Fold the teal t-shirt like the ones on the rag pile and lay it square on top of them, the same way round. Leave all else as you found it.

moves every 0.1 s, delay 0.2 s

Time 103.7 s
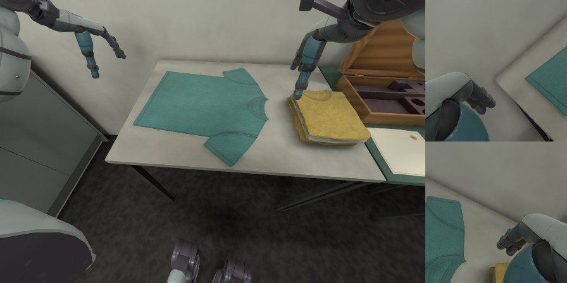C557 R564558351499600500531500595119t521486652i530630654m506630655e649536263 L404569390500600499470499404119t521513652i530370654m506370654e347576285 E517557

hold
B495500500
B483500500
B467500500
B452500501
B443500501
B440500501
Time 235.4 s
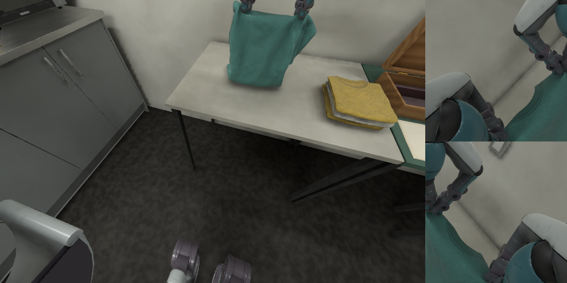C557 R569531397503599510494490599000t521548653i530562655m506560653e638506276 L529532409503600508440508420000t521449654i532440654m506435655e405497343 E517557

hold
hold
L500500500501500500500
hold
hold
L500500500
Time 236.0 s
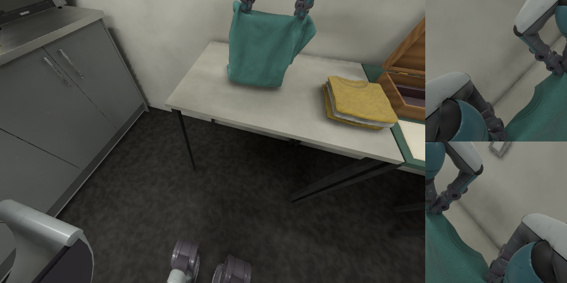C557 R569531397503599510494490599000t521548653i530562655m506560653e638506276 L529532409503600508440508420000t521449654i532440654m506435655e405497343 E517557

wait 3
R500496501 L501496501500499500500
R500491503 L501492503501499500500
R500487504501500500500 L502487504
R501486504 L501486504502500500500
R502484505502500500500 L501484505502500499500e504492499
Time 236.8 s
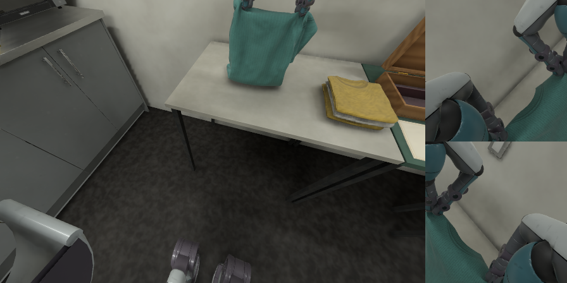C557 R569529398503599510494490599000t521548653i530562655m506560653e638506276 L530530410503600510441509420000t521449654i532440654m506435655e406497343 E517557

R502482506502500499500e497491501 L501483506502500499500e503491498
R502481506503500499500e496489501 L502481506502500499500
R502479507503500499500 L502479506503500499500
R502479507503500499500 L501479507
R502477507 L502478507503500499500
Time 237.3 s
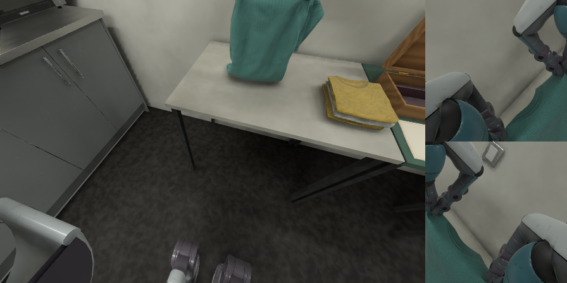C557 R570520401503599514493486599000t521548653i530562655m506560653e636502277 L531521413504599513441513420000t521449654i532440654m506435655e407493342 E517557

R502477507503500499500 L502477508503500499500e506491499
R502476508503500499500 L502476508503500499500e506488498
R503475508503500499500 L503475507503500500500
R503475508503500499500 L502475508504500500500
R502476508503501499500 L502475508504500499500
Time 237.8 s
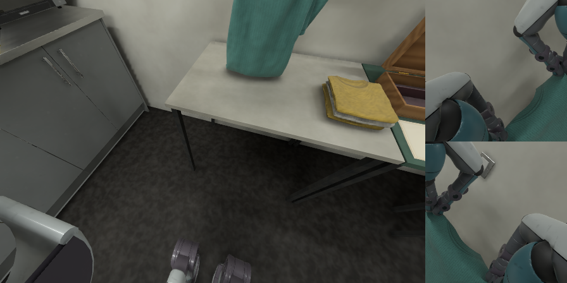C557 R571509405505598518493482598000t521548653i530562655m506560653e633498278 L532510417505598517441517421000t521449654i532440654m506435655e410489342 E517557

R502476509503501499500e493489502 L502475509503500499500
R502475508503500499500e493489502 L502476508503500499500
R502475507504500499500e493488502 L502476508503500499500
R502476507 L502476507503500499500
R502477508503500499500 L503477507503500499500
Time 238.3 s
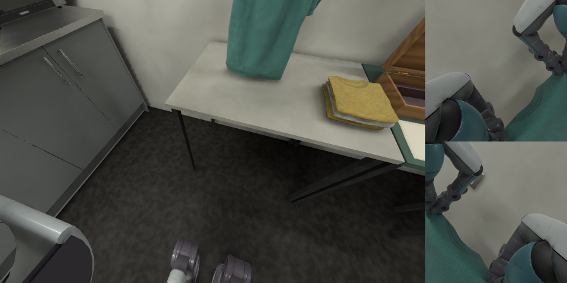C557 R573496409506597523493478597000t521548653i530562655m506560653e629492280 L533497421507597522441522422000t521449654i532440654m506435655e414485341 E517557

R503478508503500499500 L502478507503500499500e508490498
R502479507503500499500 L502480507503500499500e506490497
R502481506503500499500 L502480507503500499500
R501482506 L502481506
R502484506502500500500 L501483505502500500500
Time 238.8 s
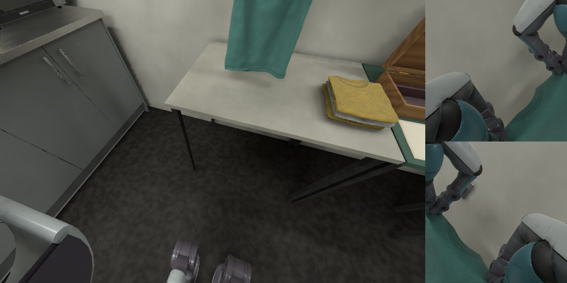C557 R574486413508596527493474596000t521548653i530561655m506560653e625488282 L534487425508596526441526423000t521449654i532440654m506435655e418480340 E517557

R502485505502500500500 L501486505502500500500
R501487504502501499500 L501488504502500500500
R500489503502501499500 L501489503502500499500
R500494502
L500498501
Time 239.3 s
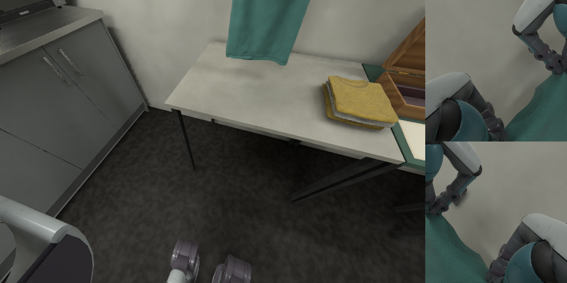C557 R574477416509595530493471595000t521548653i530561655m506560653e622485284 L535478428509595530441529424000t521449654i532440654m506435655e422478340 E517557

R501500500
hold
hold
hold
hold
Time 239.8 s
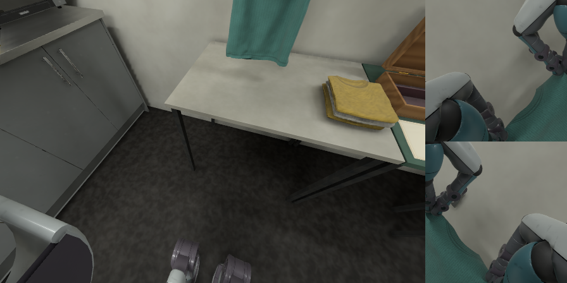C557 R575476416509595531493470595000t521548653i530561654m506560653e621484284 L535477428509595530442530424000t521449654i532440654m506435655e422478340 E517557

hold
hold
hold
hold
hold
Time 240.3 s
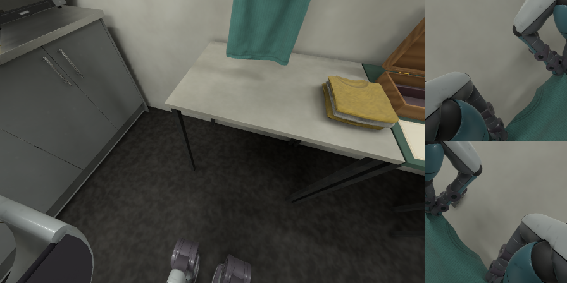C557 R575476416509595531493470595000t521548653i530561654m506560653e621484284 L535477428509595530442530424000t521449654i532440654m506435655e422478340 E517557

hold
hold
hold
hold
hold
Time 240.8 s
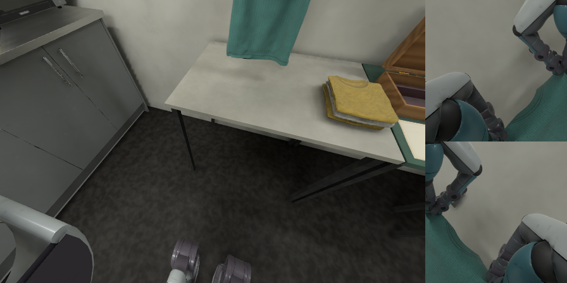C557 R575476416509595531493470595000t521548653i530561654m506560653e621484284 L535477428509595530442530424000t521449654i532440654m506435655e422478340 E517557

hold
hold
hold
hold
hold
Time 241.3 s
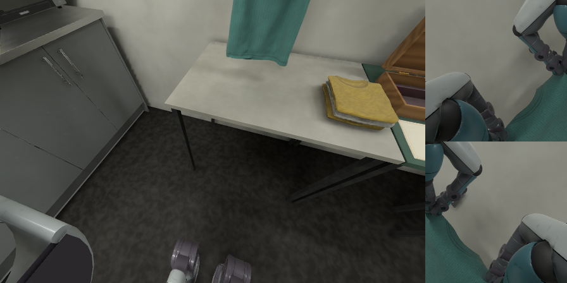C557 R575476416509595531493470595000t521548653i530561654m506560653e621484284 L535477428509595530442530424000t521449654i532440654m506435655e422478340 E517557

hold
hold
hold
hold
hold
hold
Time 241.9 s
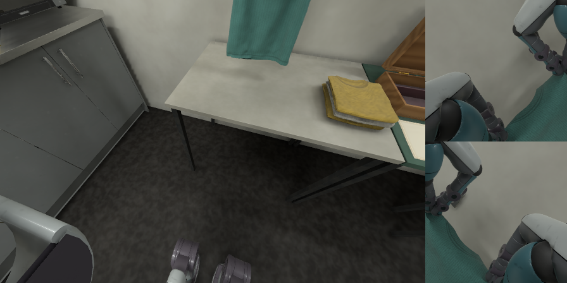C557 R575476416509595531493470595000t521548653i530561654m506560653e621484284 L535477428509595530442530424000t521449654i532440654m506435655e422478340 E517557

hold
hold
hold
R501500504501500500500e500498498 L501501504
R503501509503499499500 L502501509501500500500
R505502514 L504502514
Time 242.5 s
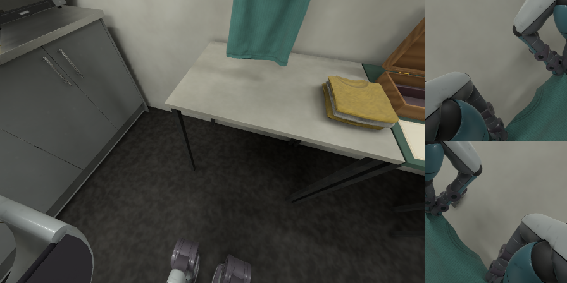C557 R575476416509595531493470595000t521548653i530561654m506560653e621484284 L535477428509595530442530424000t521449654i532440654m506435655e422478340 E517557

R505504516502500499500 L505503516502500500500e509500502
R505504518502500500500 L506504518503500500500
R505504519503500499500 L505503519
R506504520503500499500 L506504520503500499500
R506504521503500499500 L506505521
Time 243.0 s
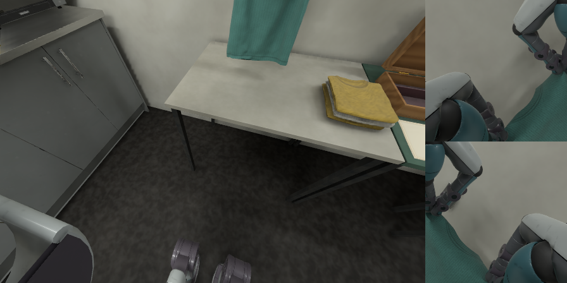C557 R577477423510593534492466594000t521548653i530561654m506560653e619485286 L537478435509594533442532425000t521449654i532440654m506435655e426478341 E517557

R507504523 L506505522503500499500
R506504523503500499500 L507504523503500499500
R507504523503500499500e489502509 L506505523503499499500e515503503
R507505522503500499500 L507505522503499499500e516503503
R507504522503500499500 L507504521503500499500e517503503
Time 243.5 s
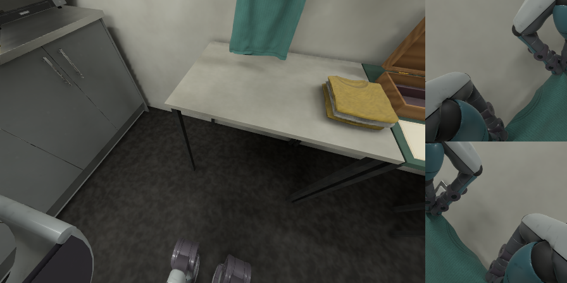C557 R580479434511592538492463593000t521548653i530561654m506560653e614488292 L540480446511593536442535427000t521449654i532440654m506435655e434482344 E517557

R506505522503500499500 L506505522503500499500
R506505522503500499500 L506506522
R506505521 L505506521502500500500
R506505519502500500500 L506506519502500500500
R506504518502500499500 L506504519
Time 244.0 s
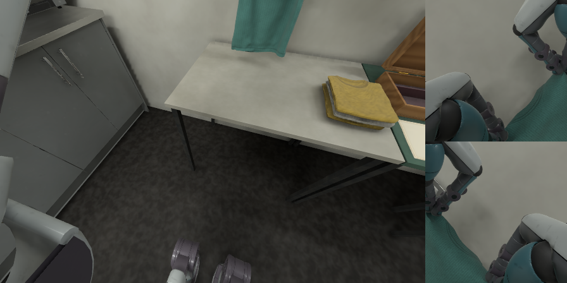C557 R583481444512590541491460591000t521548653i530561654m506560653e607489298 L543482456512591539443539428000t521449654i532440654m506435655e443484345 E517557

R506504517502501499500 L505504517502499499500
R504504516502501499500 L505504516
R504504515 L503504515502500500500
R503504514502500499500 L504504513502500500500
R504503512 L504504512502500500500
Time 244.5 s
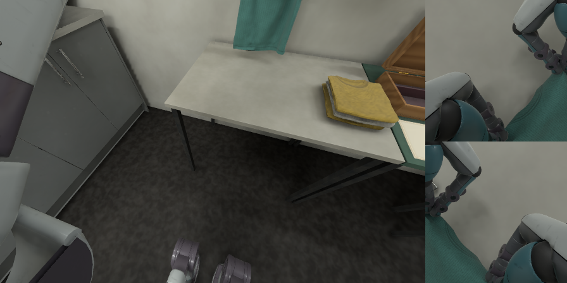C557 R587484455512589543491457590000t521548653i530561654m506560653e598491303 L546485466512590541443541428000t521449654i532440654m506435655e454487346 E517557

R503503510 L504503510
R503502508501500500500 L503503508501500500500
R502502507 L502502506
R502501504 L501501504
L500500502
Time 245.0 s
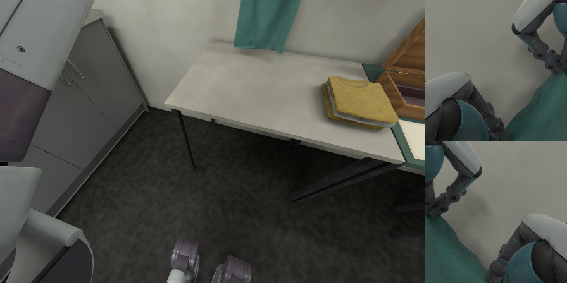C557 R588486460512589545491456589000t521548653i530561654m506560653e590492307 L548487472513590543443542429000t521449654i532440654m506435655e462489346 E517557

hold
hold
hold
hold
hold
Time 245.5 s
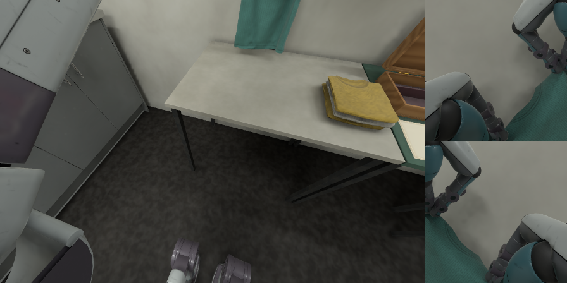C557 R589486461513588545491456589000t521548653i530561654m506560653e588492308 L549487473513589543443542429000t521449654i532440654m506435655e464489345 E517557

hold
hold
R499501500 L500501499
R499503499 L500503499
R499505498 L500504499
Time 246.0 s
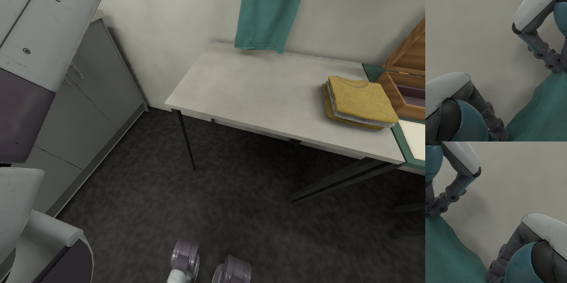C557 R589486461513588545491456589000t521548653i530561654m506560653e589492308 L549487473513589543443542429000t521449654i532440654m506435655e464489345 E517557

R500505498 L499505498
R499506497 L499505497
R499506496e512500495 L498506496500500499500e484500502
R498507495 L498506495
R498507494 L497507494
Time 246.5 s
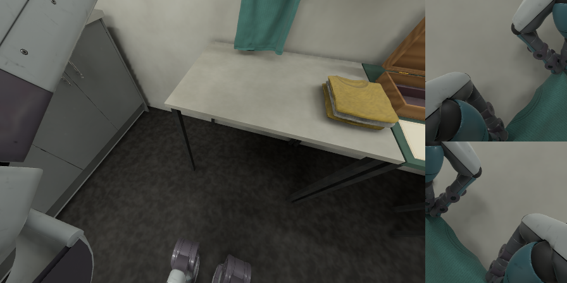C557 R588488461513588545491456589000t521548653i530561654m506560653e592494307 L548490472512589543443542429000t521449654i532440654m506435655e460490346 E517557

R498508493 L498507493500500500500
R497509492 L498509493
R497510490 L497509491
R496510487 L496510488
R496510484 L495509484
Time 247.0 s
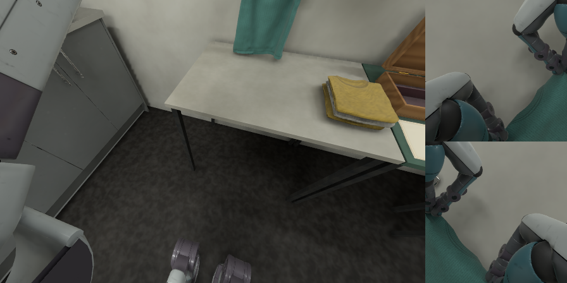C557 R587492458513588545491455589000t521548653i530561654m506560653e600495304 L548493469513589544444543429000t521449654i532440654m506435655e452491347 E517557

R495510482 L495509482
R494511480 L494510480
R494512478499500500500 L494512479e472500498
R494513477 L493513477e471499497
R493513476 L493513476e473499497
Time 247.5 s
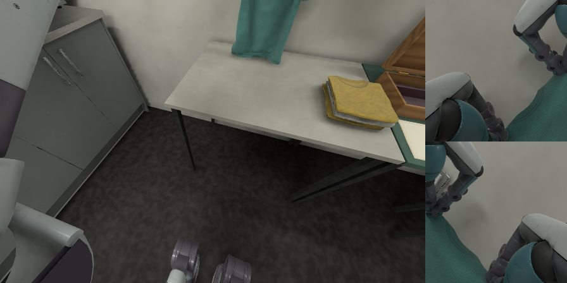C557 R585497451513588546491455589000t521548653i530561654m506560653e612498297 L545498463513589544444543430000t521449654i532440654m506435655e439492348 E517557

R493515476 L493515476
R493517477 L493517477
R494519477e519506485 L493519478
R493520477e518505485 L493520477
R493520475e518507485 L493521476
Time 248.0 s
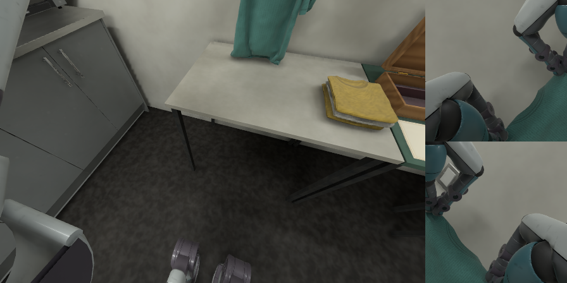C557 R581505438514588546491455589000t521548653i530561654m506560653e624502290 L542506450513589544444543430000t521449654i532440654m506435655e425493347 E517557

R493522474e517508486 L493521474
R493523474 L492524474
R492526474 L493526474
R492527474 L492526475
R492526473 L492526474e480507495
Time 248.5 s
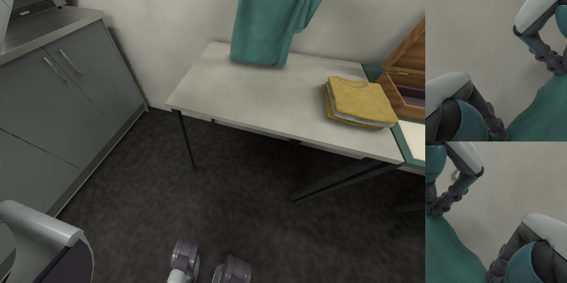C557 R578514427513588546491455589000t521548653i530561654m506560653e633506281 L538515439513589544444543430000t521449654i532440654m506435655e413497345 E517557

R492526473e514509485 L492526473
R492526472 L492526472
R492526472 L492527472
R492528471 L492528472
R492530471e512512486 L492529471e483511496
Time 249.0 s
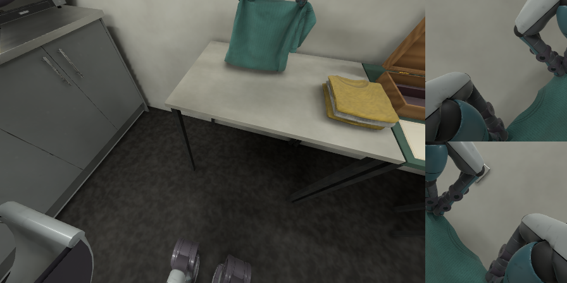C557 R573528412513588546491455589000t521548653i530561654m506560653e641512274 L534529424513589544444543430000t521449654i532440654m506435655e402502343 E517557

R491530470e511512486 L492530470e484510495
R491529470500500500500e510511486 L491530470e485512494
R491531470 L491532470500500500500e485515496
R492530472 L492530472
R491531472 L492530473
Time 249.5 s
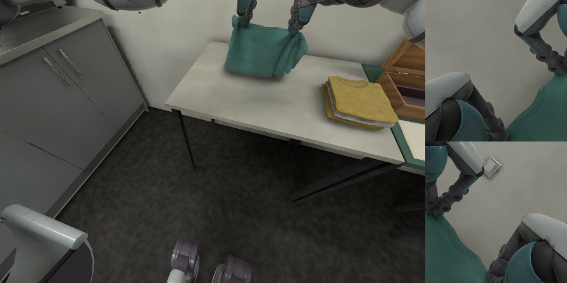C557 R569544397513588546491455589000t521548653i530561654m506560653e647519267 L529544409513589544444543430000t521449654i532440654m506435655e394509341 E517557

R493528474500500500500 L492528475500500501500
R492527475 L493527475e492513497
R494525478 L494526478e491511497
R494524480500500500500e504510493 L494525480500500500500e492511496
R494524482e504510493 L495525481e495512498
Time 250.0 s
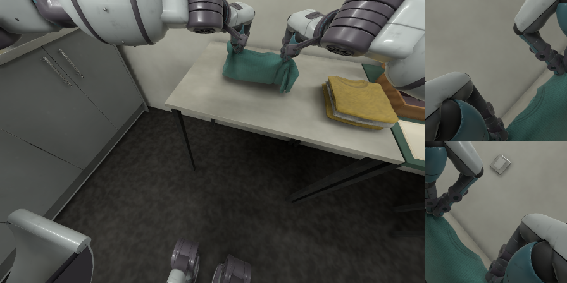C557 R565558383513587547491454588000t521548653i530561654m506560653e651528260 L525559395513588545444544430000t521449654i532440654m506435655e387517339 E517557

R494523482e503511494 L495523482e494512498
R496522483500500500500e503512494 L495522484500500500500e495512497
R496520484e502512494 L495520485501500500500e495511498
R495519485501500499500e502511495 L496520485e497511499
R495519486e501511496 L496520486e497511499
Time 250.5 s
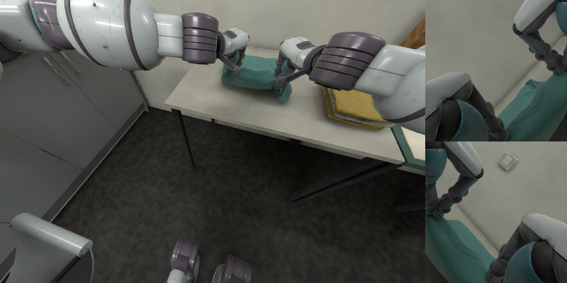C557 R562570374513587547491454588000t521548653i530561654m506560653e653533256 L522571386514588545444545430000t521449654i532440654m506435655e384523337 E517557

R496519487e501510496 L497519487500500500500e497511499
R497517489e501510496 L497517488e497510499
R497516489500500500500e501510496 L497516490501500500500e498510499
R497514490501500500500e501509496 L497515491e498509499
R498514491e501508497 L497514491e498508498
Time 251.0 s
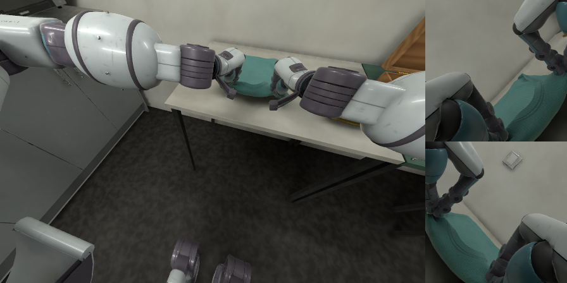C557 R560580367514587548490453588000t521548653i530561654m506560653e653539254 L520580379514588546444545431000t521449654i532440654m506435655e382529337 E517557

R498513492 L497513492e499507499
R498512493 L498512493501500500500e498508499
R498511493 L498511494e499507499
R498509495501500500500 L498509494
R499508495 L498509495
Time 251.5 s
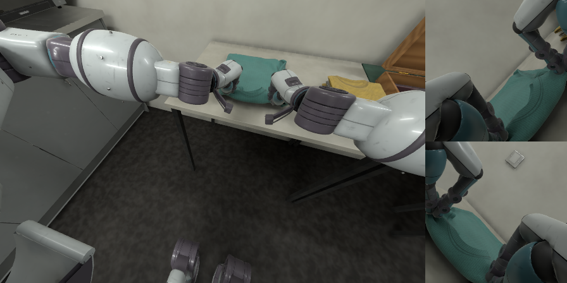C557 R559585363514586549490452587000t521548653i530561654m506560653e654543252 L519587375514587547444546431000t521449654i532440654m506435655e381533336 E517557

R499505497
R500502499
hold
hold
R500500500
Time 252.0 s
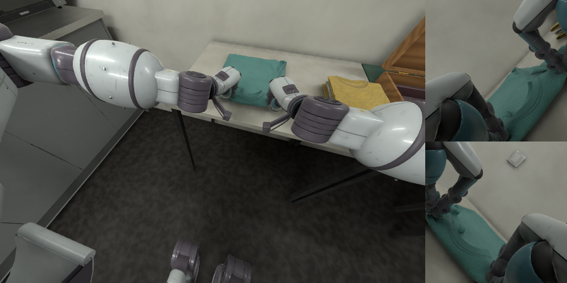C557 R558590361514586550490451587000t521548653i530561654m506560653e654546252 L518591373514587548444547432000t521449654i532440654m506435655e381535336 E517557

Rt504528488i499482492m501494496 Lt504470487i497516493m500510495
R500501499t502512495i500497498m500505499 L500501499500500499500t502488494i498504497m500500497
R500501498t501494499i500514500m500516501 L500501498t501509499i499485501m500488499
R499501497t501486500i501518500m500517501 L499501497t501514500i499481500m500487499
R499500497t501483501i500519500m500518502 L499500497t501519500i500480500m500485500
R499500497t500488501i500512500m500509501 L499501497t500512501i499489500m500492501
R499501497499501500500t500496500i500504500m500503500 L499501496t500504500i499497500m500497500
